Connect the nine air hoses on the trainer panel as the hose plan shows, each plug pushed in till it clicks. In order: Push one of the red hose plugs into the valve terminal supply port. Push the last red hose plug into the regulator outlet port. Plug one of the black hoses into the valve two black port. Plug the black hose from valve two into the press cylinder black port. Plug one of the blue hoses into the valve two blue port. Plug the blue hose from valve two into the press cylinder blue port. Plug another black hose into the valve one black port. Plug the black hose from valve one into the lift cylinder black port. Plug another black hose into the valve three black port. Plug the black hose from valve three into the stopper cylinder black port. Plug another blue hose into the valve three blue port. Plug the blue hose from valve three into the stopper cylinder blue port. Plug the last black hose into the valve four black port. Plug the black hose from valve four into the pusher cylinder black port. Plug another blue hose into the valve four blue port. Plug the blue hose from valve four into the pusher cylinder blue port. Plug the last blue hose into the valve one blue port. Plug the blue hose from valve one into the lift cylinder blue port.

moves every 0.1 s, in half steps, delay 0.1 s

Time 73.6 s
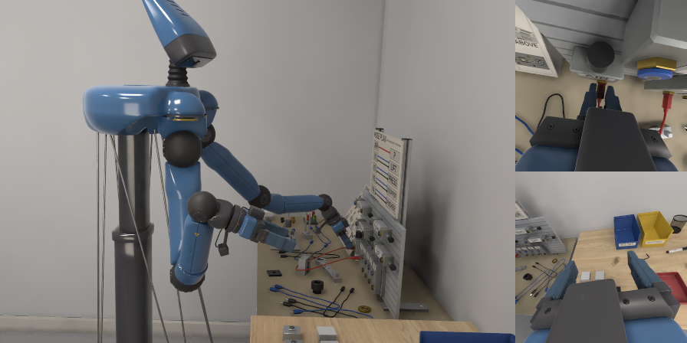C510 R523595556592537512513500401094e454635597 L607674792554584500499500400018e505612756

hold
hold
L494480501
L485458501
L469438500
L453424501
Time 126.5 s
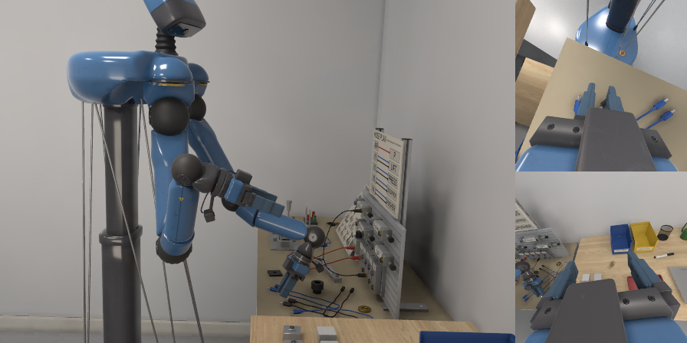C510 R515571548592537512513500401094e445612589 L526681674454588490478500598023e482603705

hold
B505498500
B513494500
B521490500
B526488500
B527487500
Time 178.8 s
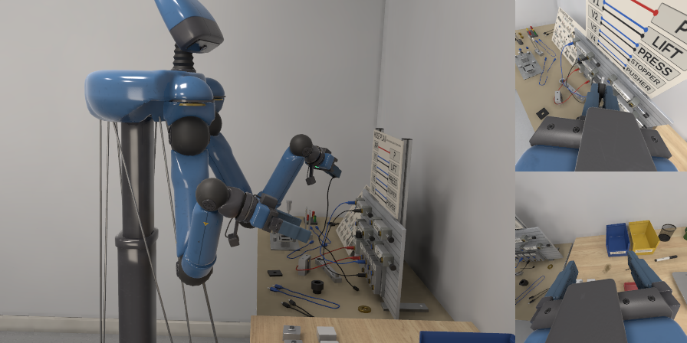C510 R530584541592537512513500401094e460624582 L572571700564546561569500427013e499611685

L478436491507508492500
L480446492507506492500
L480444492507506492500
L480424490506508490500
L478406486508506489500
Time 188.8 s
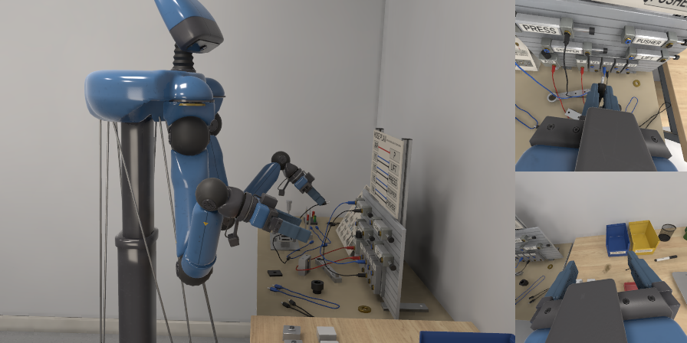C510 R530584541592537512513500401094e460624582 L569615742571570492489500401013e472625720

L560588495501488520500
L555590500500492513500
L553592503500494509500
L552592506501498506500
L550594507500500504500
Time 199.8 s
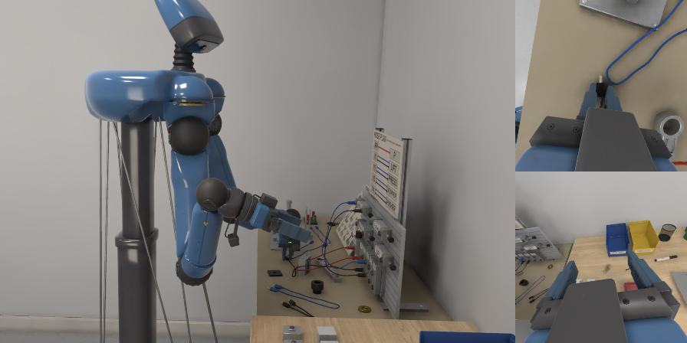C510 R530584541592537512513500401094e460624582 L539693803497592539600500508016e479622731

hold
hold
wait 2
L500478500
L500450500
L502422495500504500500
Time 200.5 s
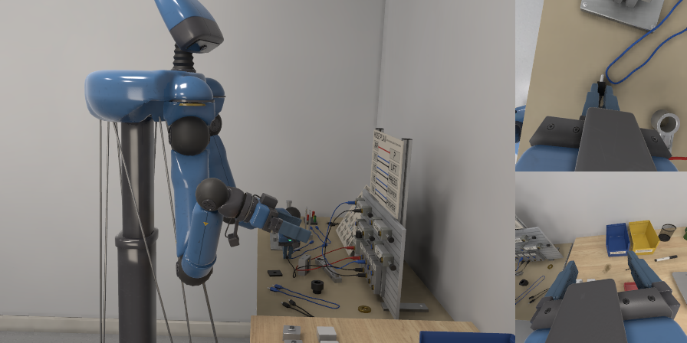C510 R530584541592537512513500401094e460624582 L539687803497592539600500507013e478622731

L506406484500512500500
L510408471503522501500
L514418460503530501500
L517428454503534501500
L519434453503536501500
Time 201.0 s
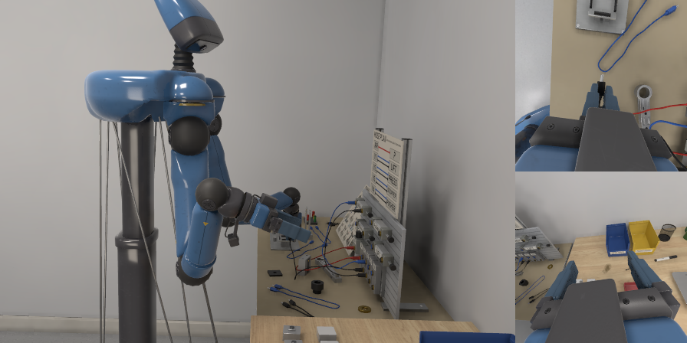C510 R530584541592537512513500401094e460624582 L541666796505591541599499489013e474624726

L517438452503536501500
L518440451502536499500
L519442448502538499500
L519442444504538498500
L524448430504536498500
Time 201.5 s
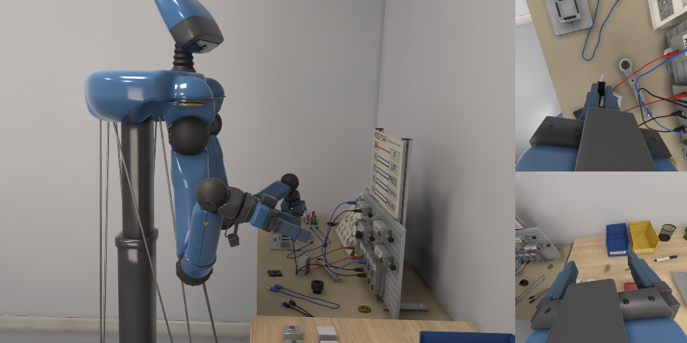C510 R530584541592537512513500401094e460624582 L547647780522590539587500451013e470625721

L528458415504534498500
L530468407503532496500
L531476400503530496500
L530482398503528496500
L530482398503528496500
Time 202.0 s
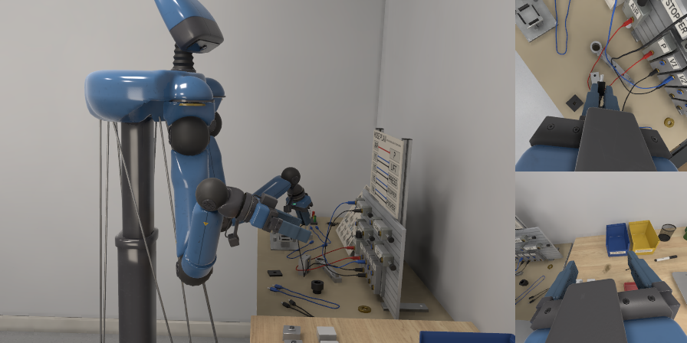C510 R530584541592537512513500401094e460624582 L555638754535587534569500428013e468626716

L532482397502530495500
L534482397502530495500
L532482397502528495500
L532482397502528495500
L533482395502528495500
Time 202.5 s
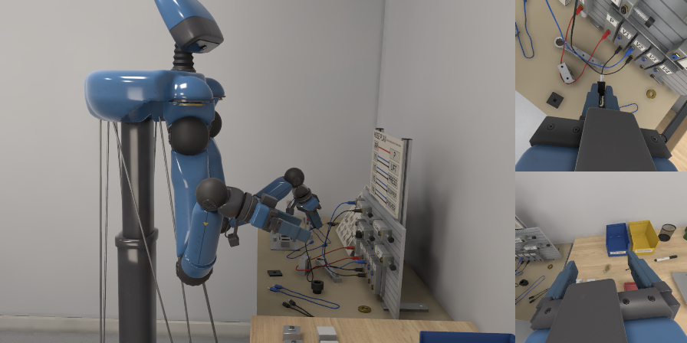C510 R530584541592537512513500401094e460624582 L563634728546585526549500413013e468626713

L531482396501528493500
L531482396501530493500
L531480396501530493500
L531480396500528496500
L533482395500528496500
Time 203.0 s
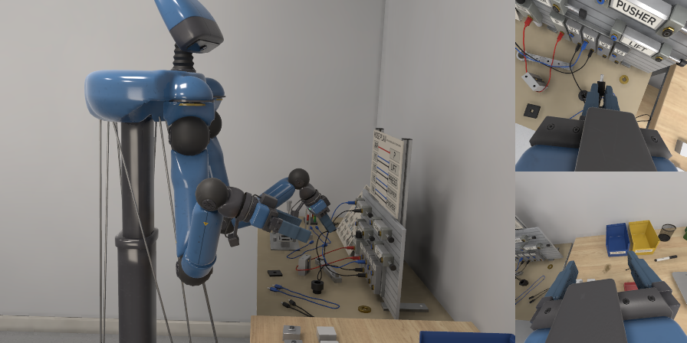C510 R530584541592537512513500401094e460624582 L572628699556581514524500403013e474625708

L539484398500528496500
L548488407498526496500
L566498430499520503500
L583508455499514507500
L575512481497506508500
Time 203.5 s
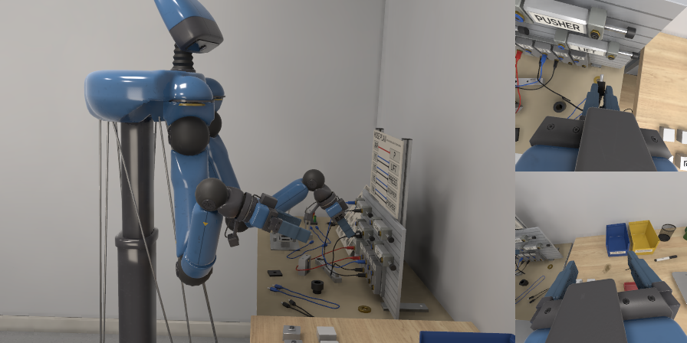C510 R530584541592537512513500401094e460624582 L587626675558581501501501400013e486621700

L555512498499502507500
L529506504
hold
hold
hold
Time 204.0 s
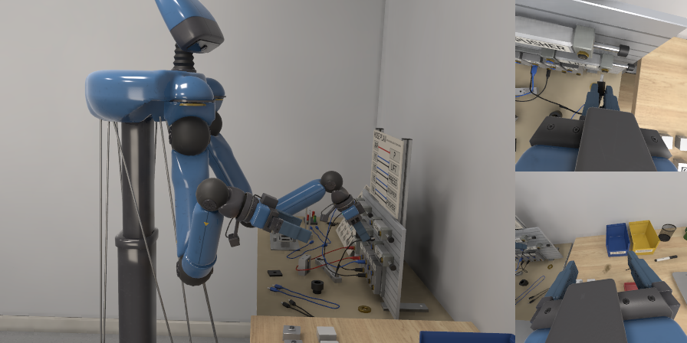C510 R530584541592537512513500401094e460624582 L597628674555584500499500400013e497615697

hold
hold
hold
hold
L501520497499498507500
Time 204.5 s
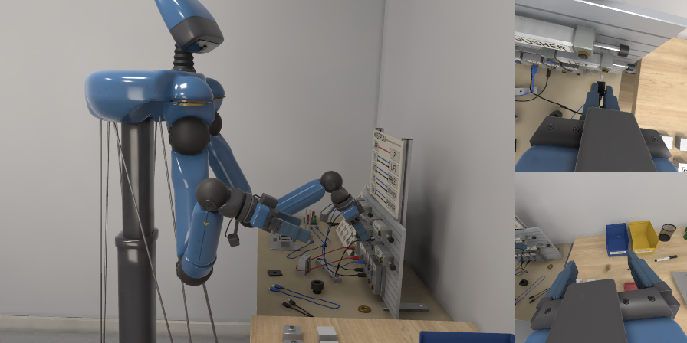C510 R530584541592537512513500401094e460624582 L597628674555584500499500400013e497615697

L504542494500498513500
L510558493501500515500
L512566492500500518500
L516558492500500518500
L522540494499500512500
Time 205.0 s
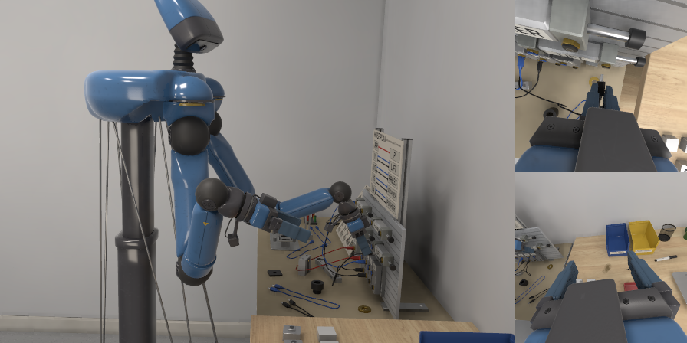C510 R530584541592537512513500401094e460624582 L599642672543590500500500400013e500613697

L519520497499500507500
L517506498
L515498499
L518496500
L518496500500500496500
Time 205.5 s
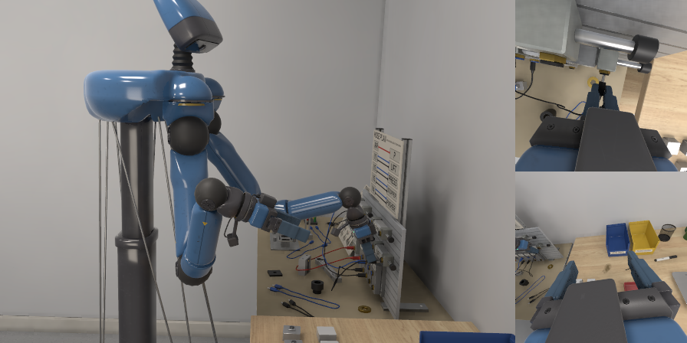C510 R529584541592537512513500401094e460624582 L602646672537593500500500400012e506609695

hold
hold
L510498502
L503498501
L498498501
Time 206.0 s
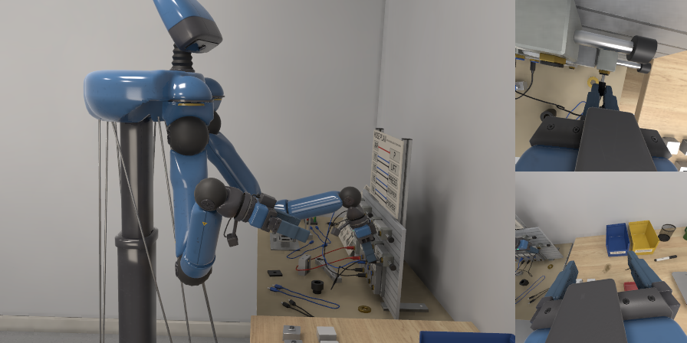C510 R529584541592537512513500401094e460624582 L603646671538593500500500400012e507609695

L492498502
L491498500
hold
hold
hold
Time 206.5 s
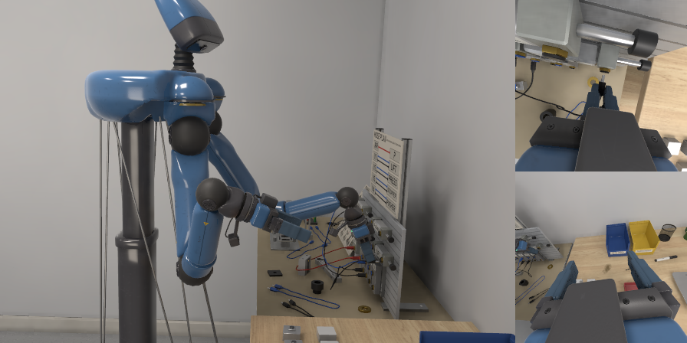C510 R530584541592537512513500401094e461624582 L601646672539592500500500400012e505611696

hold
hold
L501498502500500496500
L503496501501500493500
L502496499501500493500
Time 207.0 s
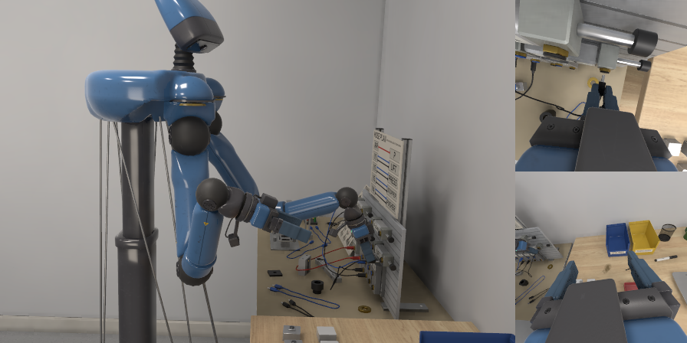C510 R530584541592537512513500401094e460624582 L602646672541591500500500400012e504611696

L503496501500500491500
L507498501
L511498499
L513498500499500498500
L518498500
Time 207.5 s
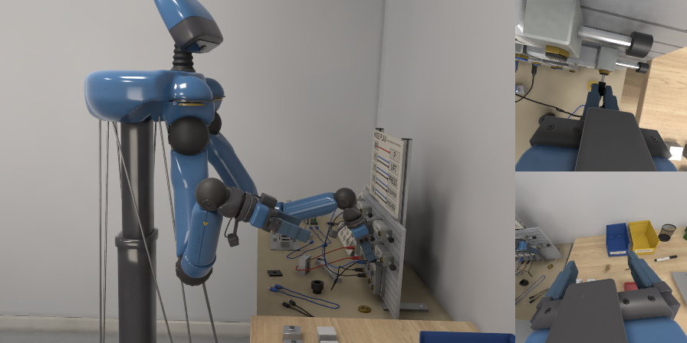C510 R529584541592537512513500401094e460624582 L602645672544590500500500400012e503611696

hold
L518498500
L518500500
hold
hold
L512500501
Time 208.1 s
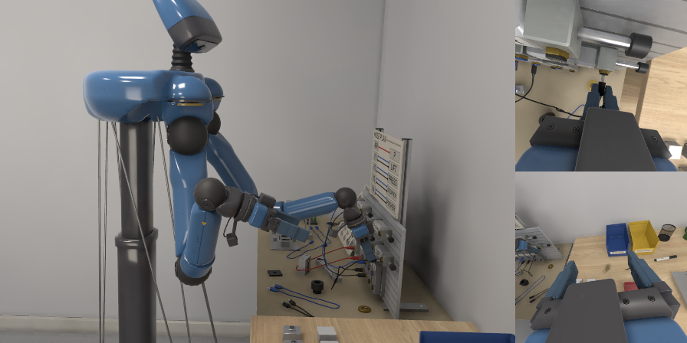C510 R529584541592537512513500401094e460624582 L602645672544590500500500400012e504611696

L505500502
L498500501
L494500501
L494500501
L494500501
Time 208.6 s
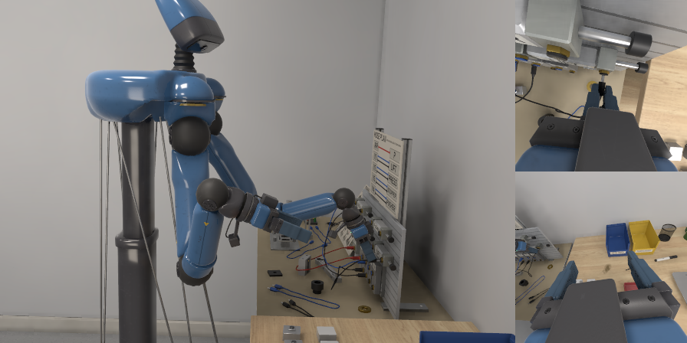C510 R530584541592537512513500401094e461624582 L602645672546589500500500400012e501613696

hold
hold
hold
hold
L508496498
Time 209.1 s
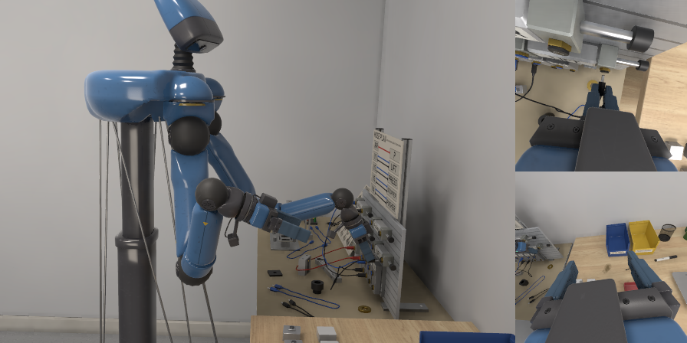C510 R530584541592537512513500401094e460624582 L601645672546589500500500400012e501613696

L513494500501500502500
L515496499
L516498501
L513500500
hold
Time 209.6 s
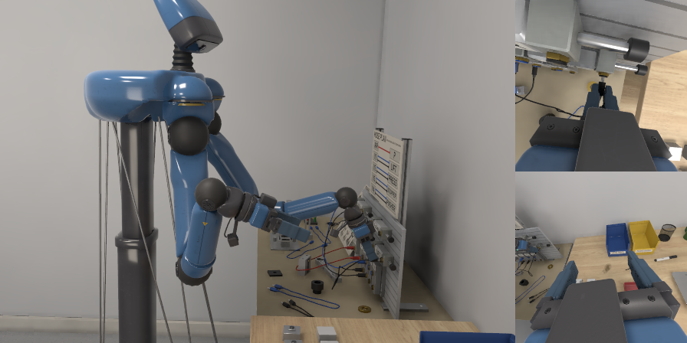C510 R529584541592537512513500401094e460624582 L604645672544590500500500400012e504611696

hold
hold
L511500499
L518500500
L522498500
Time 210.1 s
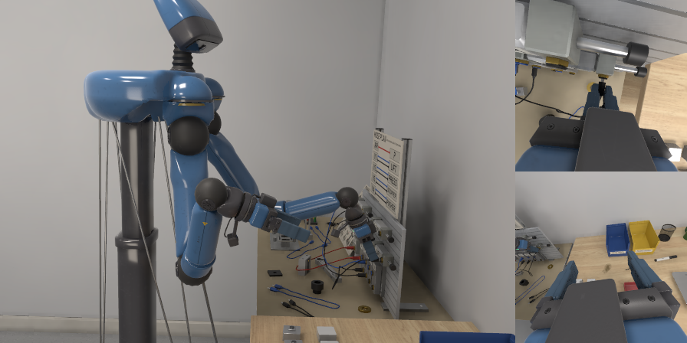C510 R529584541592537512513500401094e460624582 L604645672544590501500501400012e505610696

L525498501
L529498499
L529500499
hold
hold
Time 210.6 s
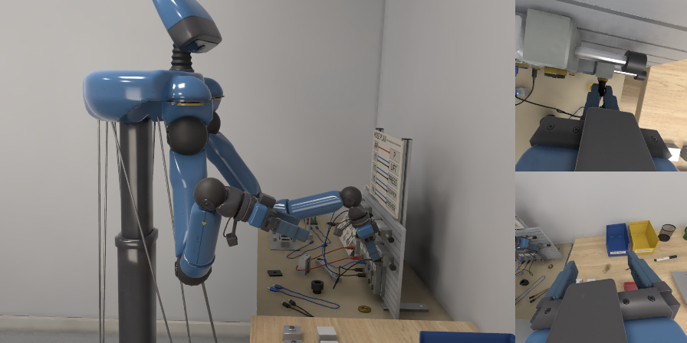C510 R528583541592537512513499401094e460624582 L606644671542591501500501400012e508608695

hold
hold
L518500500
L511500499
L503502501
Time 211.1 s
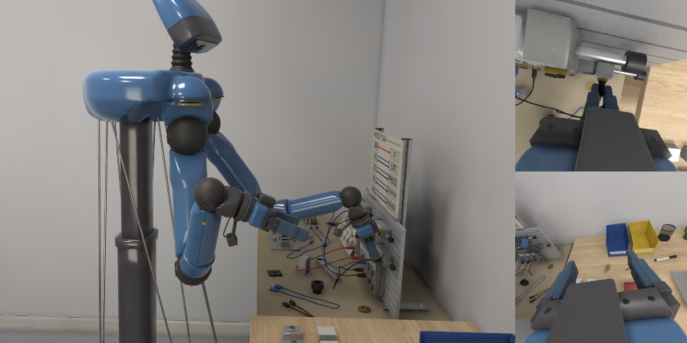C510 R529584541592537512513500401094e460624582 L606644671543590501500501400012e507608695

L498502501
L497502499
L497502499
hold
hold
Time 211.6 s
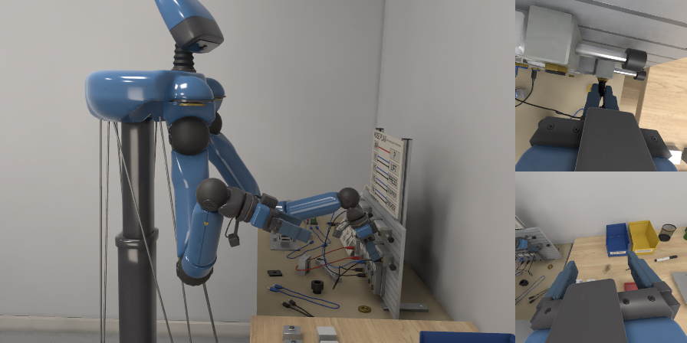C510 R530584541592537512513500401094e461624582 L606645671546589500500500400012e505610696

L500502500
L500502500500500500510
L502502499500500500507
hold
hold
hold
